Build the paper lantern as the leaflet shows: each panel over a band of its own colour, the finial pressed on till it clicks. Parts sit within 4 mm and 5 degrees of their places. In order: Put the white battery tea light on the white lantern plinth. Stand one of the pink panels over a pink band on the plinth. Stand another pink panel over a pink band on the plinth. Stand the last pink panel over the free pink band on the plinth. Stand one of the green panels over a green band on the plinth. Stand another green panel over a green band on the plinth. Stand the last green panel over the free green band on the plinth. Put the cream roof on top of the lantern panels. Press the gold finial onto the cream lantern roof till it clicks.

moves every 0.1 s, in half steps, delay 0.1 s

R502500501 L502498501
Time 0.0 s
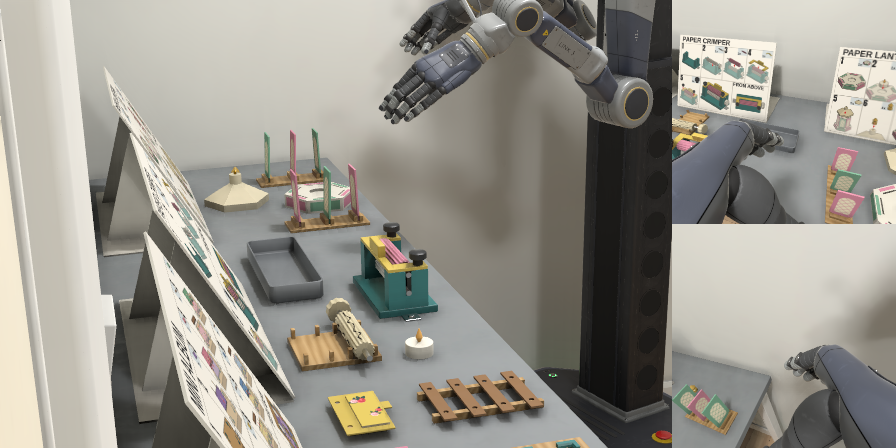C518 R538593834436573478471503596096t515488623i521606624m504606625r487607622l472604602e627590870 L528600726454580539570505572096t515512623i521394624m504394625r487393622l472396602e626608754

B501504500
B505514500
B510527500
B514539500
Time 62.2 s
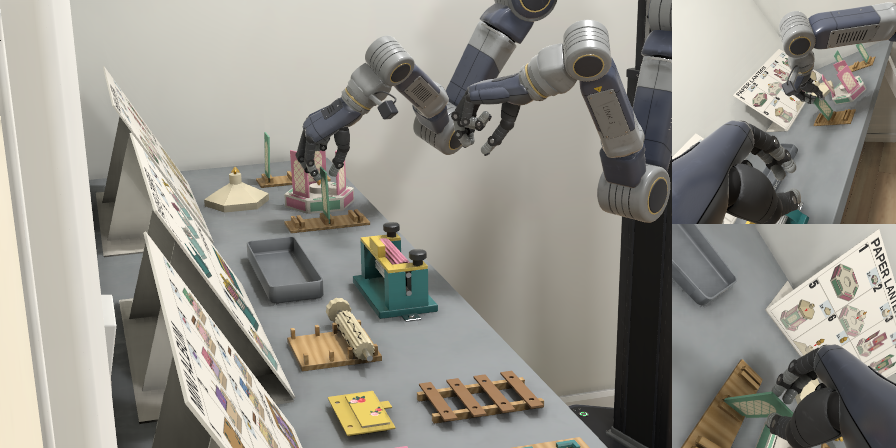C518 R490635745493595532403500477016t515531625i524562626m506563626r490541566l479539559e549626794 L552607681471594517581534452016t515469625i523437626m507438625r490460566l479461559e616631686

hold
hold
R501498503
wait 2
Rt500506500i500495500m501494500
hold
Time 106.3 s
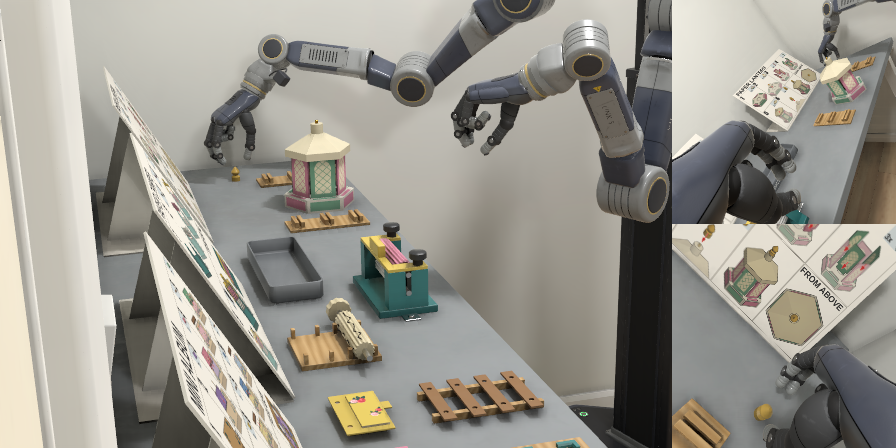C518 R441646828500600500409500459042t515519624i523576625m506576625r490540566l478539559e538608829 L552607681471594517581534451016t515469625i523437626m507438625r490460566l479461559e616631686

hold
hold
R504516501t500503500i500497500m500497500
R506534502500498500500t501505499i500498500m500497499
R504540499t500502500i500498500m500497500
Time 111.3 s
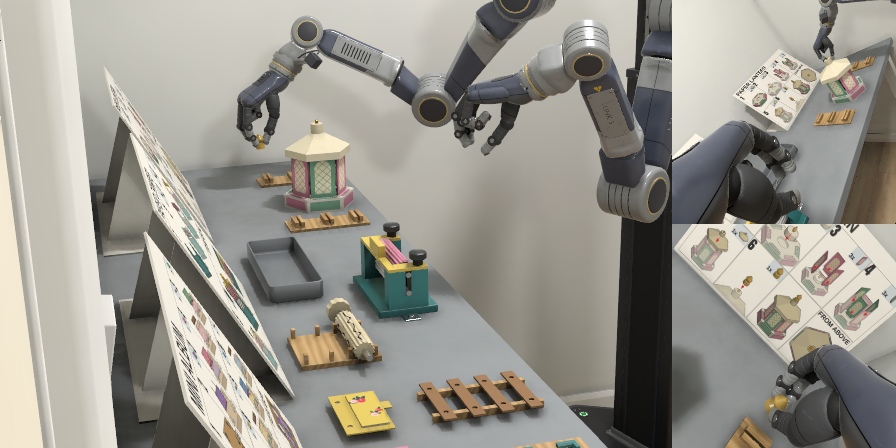C518 R458632810497600501409498459005t516537624i524560625m506554625r490543556l478542551e548619827 L552607681471594517581534451016t515469625i523437626m507438625r490460566l479461559e616631686

R561442437502500501500
R564440434502500501500
R565440432502500501500
R564442434
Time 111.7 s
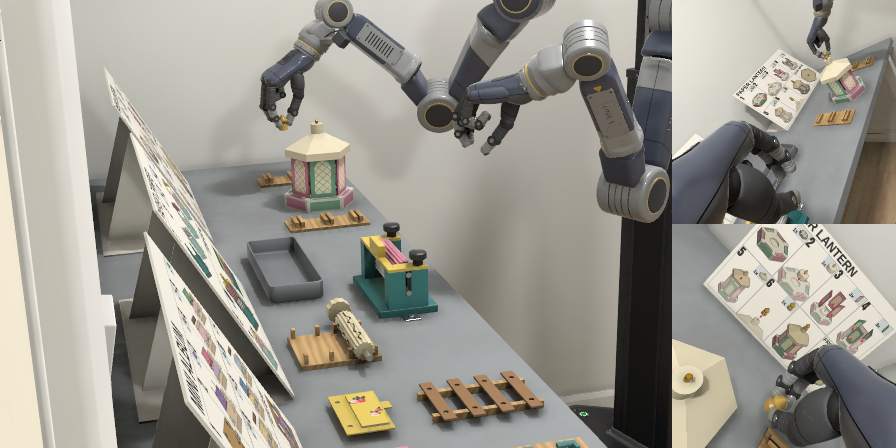C518 R472620796495600503409496459005t516537624i524560625m506554625r490543556l478542551e550622825 L552607681471594517581534451016t515469625i523437626m507438625r490460566l479461559e616631686

R561448437501498503500
R557456442
R543476458502500501500
R526498475e499500496
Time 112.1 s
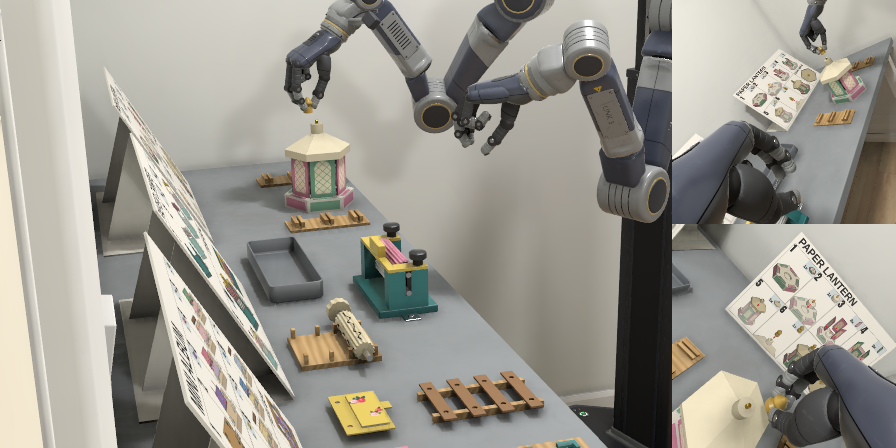C518 R484609783492600504409495459005t516537624i524560625m506554625r490543556l478542551e547621821 L552607681471594517581534451016t515469625i523437626m507438625r490460566l479461559e616631686

R514506486e504502499
R507504492
R506500496
R505500498
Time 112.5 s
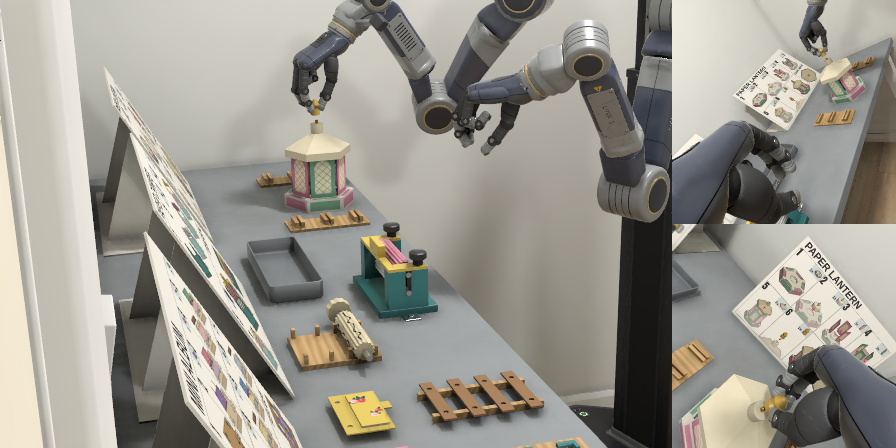C518 R487611780493600504409495459005t516537624i524560625m506554625r490543556l478542551e548621820 L552607681471594517581534451016t515469625i523437626m507438625r490460566l479461559e616631686

hold
hold
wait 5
R502502501499500502500t500511496i498492497m500496498
R504506501
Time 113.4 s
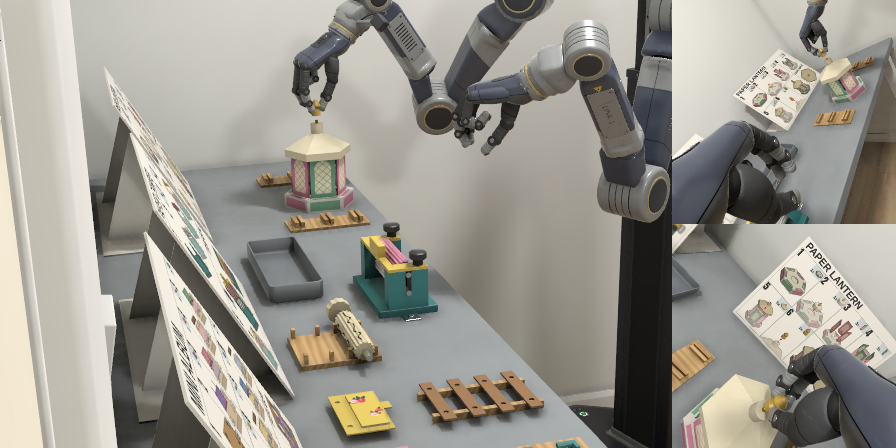C518 R487611780493600504409495459005t516537624i524560625m506554625r490543556l478542551e548622820 L552607681471594517581534452016t515469625i523437626m507438625r490460566l479461559e616631686

R504508501499500502500
R504506501497500503500
R504506499
R503506499
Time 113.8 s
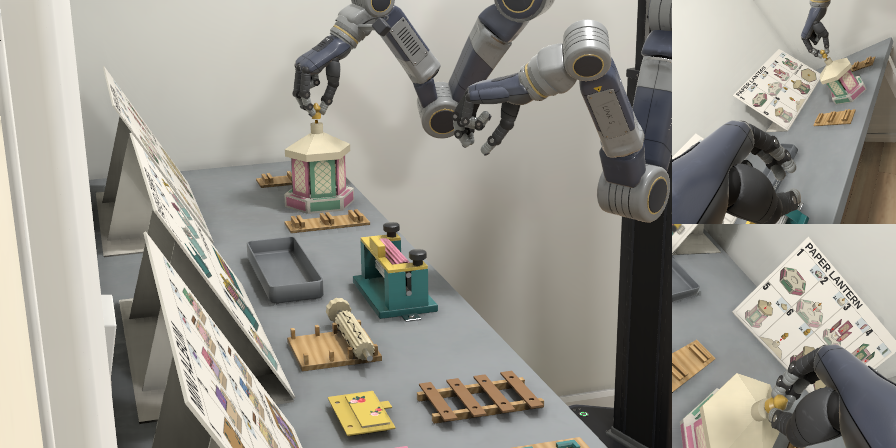C518 R487613780491600503409493459005t516536624i523559625m506554625r490543556l478542551e551623820 L552607681471594517581534451016t515469625i523437626m507438625r490460566l479461559e616631686

R502506501
R501508503
R501508503
R504506501
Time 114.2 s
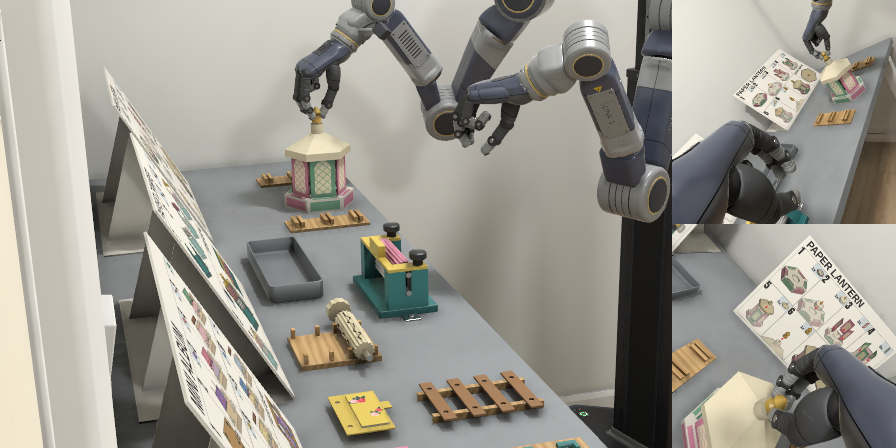C518 R487615780491600502409493459005t516536624i523559625m506554625r490543556l478542551e552625820 L552607681471594517581534451016t515469625i523437626m507438625r490460566l479461559e616631686

R504504501
hold
hold
R502498501
hold
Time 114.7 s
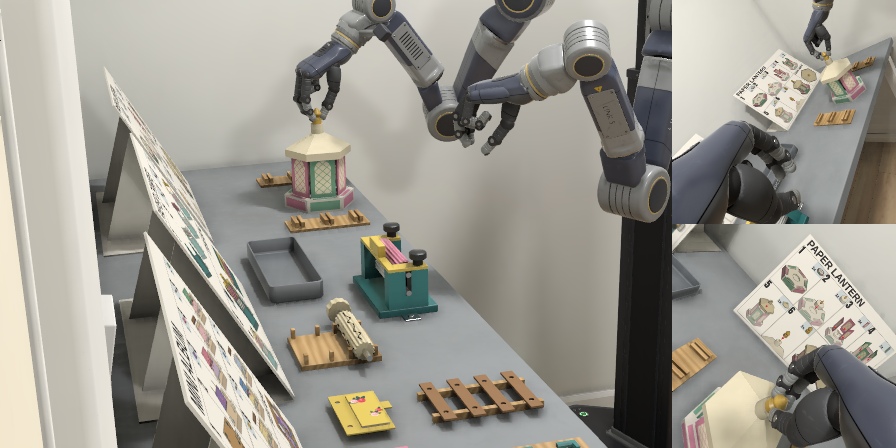C518 R487615780491600503409493459005t516537624i523559625m506554625r490543556l478542551e553625819 L552607681471594517581534452016t515469625i523437626m507438625r490460566l479461559e616631686

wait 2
Rt499507498i499495498m500498499
R502500501t500501500i500499500m500499500
Rt500499500i500501500m500501500
Rt500498500i500502500m500503500
Rt500496500i500504500m500504500
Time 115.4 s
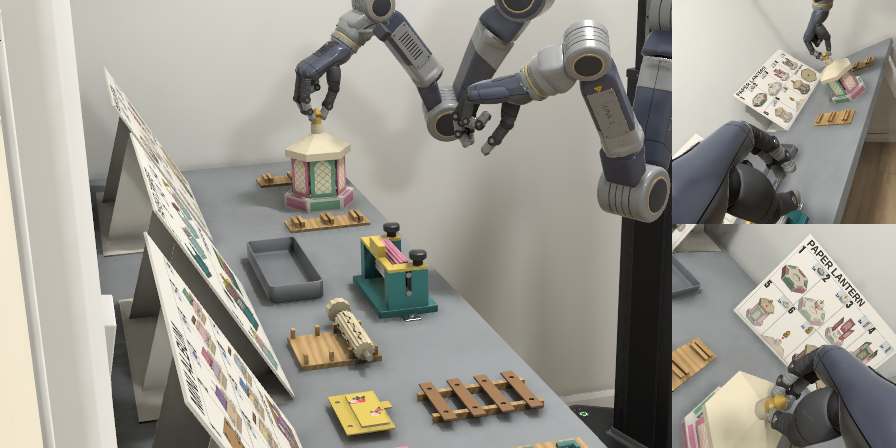C518 R487615780491600503409493459007t516535624i524560625m506554625r490543556l478542551e553625819 L552607681471594517581534451016t515469625i523437626m507438625r490460566l479461559e616631686

Rt500493500i500506500m500510500r500499501l500499501
Rt500484500i500516500m500519500r500499502
Ri500513500m500518500r500498506l501498505
Rt499490500i500508500m500511500r500499504l501499504
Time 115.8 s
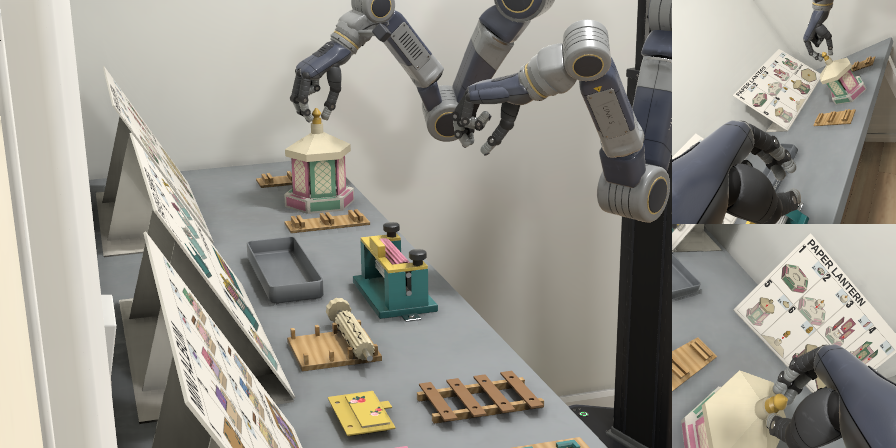C518 R487615780491600503409493459024t516528624i524568625m506565625r490542557l478541552e553625819 L552607681471594517581534451016t515469625i523437626m507438625r490460566l479461559e616631686

Rl500499503
Rr500498503l501498503
Rr500498503l501499503
R503490499r500499503
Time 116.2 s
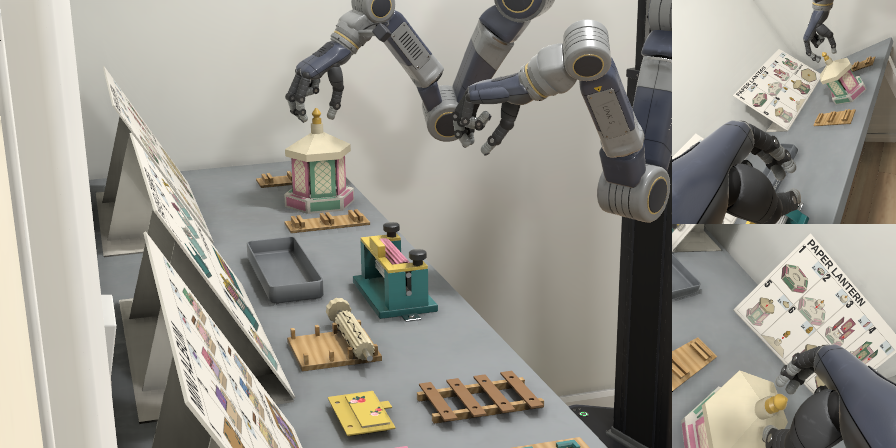C518 R487615780491600502409493459043t515518624i524577625m506576625r490540562l478539556e553625819 L552607681471594517581534451016t515469625i523437626m507438625r490460566l479461559e616631686

R501472498
R504450499r500501501l500500501
R516428502499500502500r500501501
R536422506496500505500r500501501l500500501
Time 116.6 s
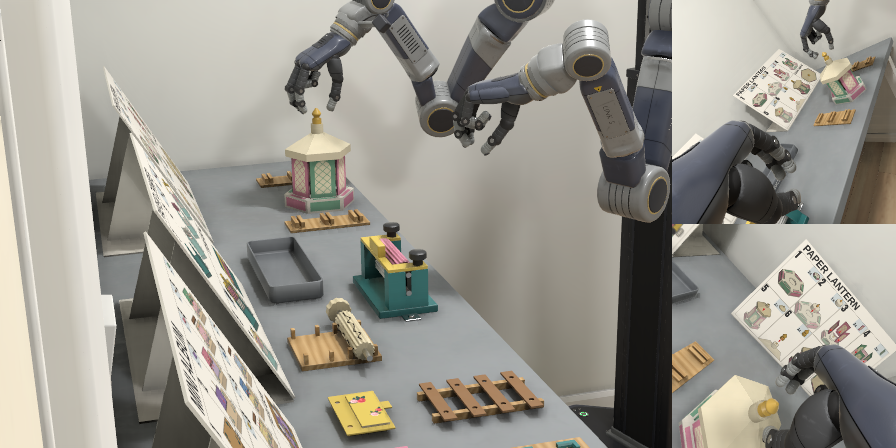C518 R487609780491600503409493459044t515517624i524577625m506576625r490539565l479539558e548622820 L552607681471594517581534452016t515469625i523437626m507438625r490460566l479461559e616631686

R563438514492500510500e489482519
R582456519489498513500r500500501e516494544
R591470520487498512500e534498559
R585480517488500511500e541500557
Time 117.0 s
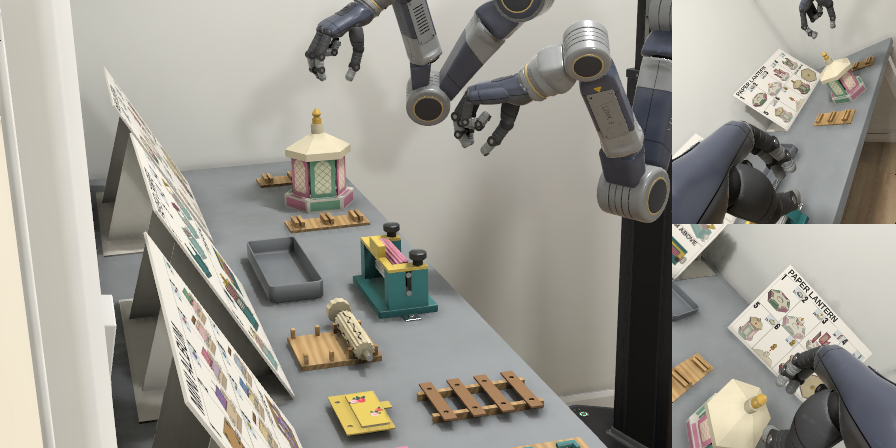C518 R499595782484599497410484459044t515518624i524577625m506576625r490540566l479539559e545617825 L552607681471594517581534452016t515469625i523437626m507438625r490460566l479461559e616631686

R568486511490500509500e537500545
R547490504494498506500e525500530
R523496502e510498514
hold
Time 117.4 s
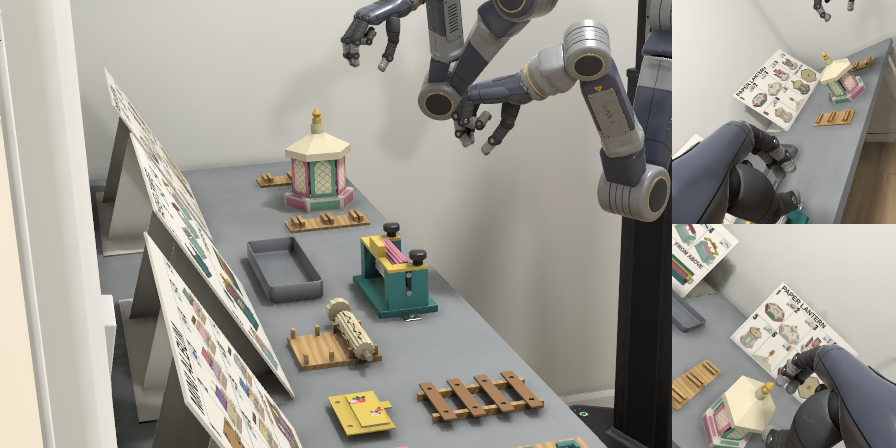C518 R514592785476596490412474460044t515518624i524577625m506576625r490540566l479539559e553617835 L552607681471594517581534451016t515469625i523437626m507438625r490460566l479461559e616631686

R502500501
hold
hold
hold
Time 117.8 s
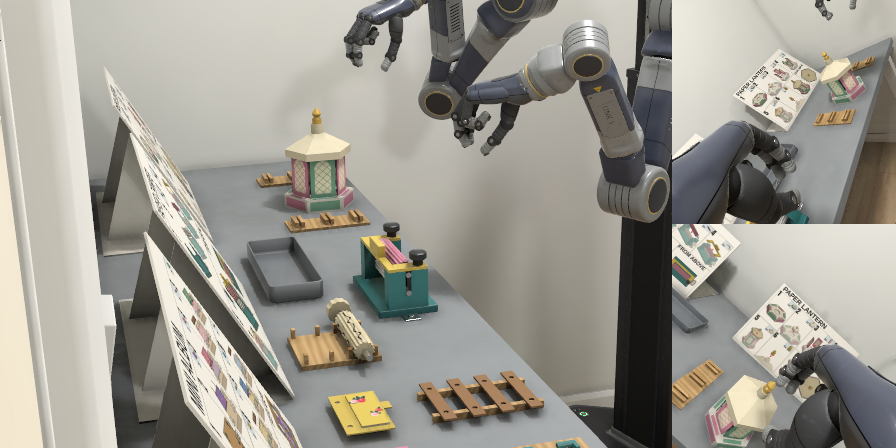C518 R514592785476597490412474460044t515518624i524577625m506576625r490540566l479539559e553617836 L552607681471594517581534451016t515469625i523437626m507438625r490460566l479461559e616631686

hold
hold
hold
hold
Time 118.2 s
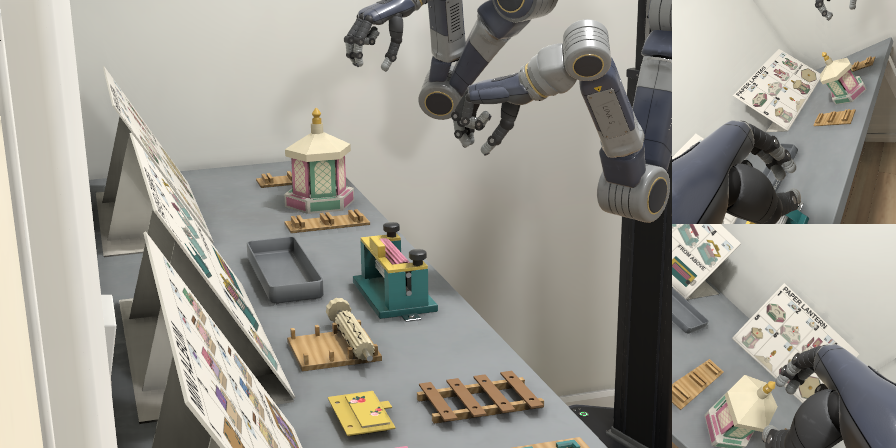C518 R514592785476597490412474460044t515518624i524577625m506576625r490540566l479539559e553617836 L552607681471594517581534451016t515469625i523437626m507438625r490460566l479461559e616631686

hold
hold
hold
hold
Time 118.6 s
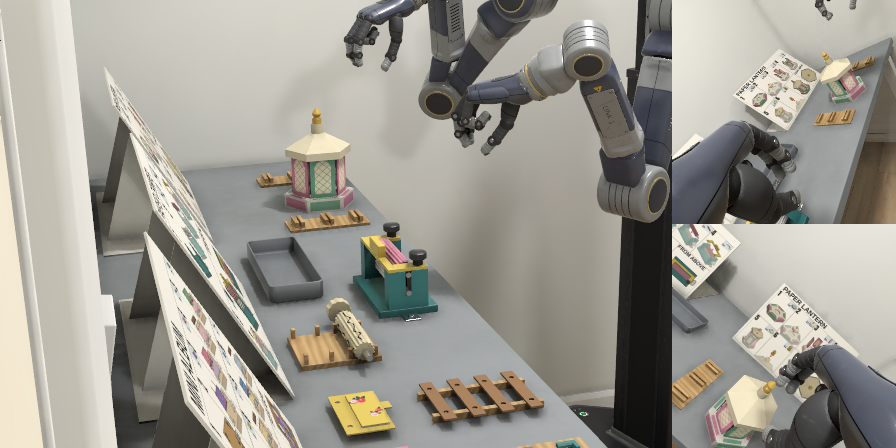C518 R514592785476597490412474460044t515518624i524577625m506576625r490540566l479539559e553617836 L552607681471594517581534451016t515469625i523437626m507438625r490460566l479461559e616631686

done
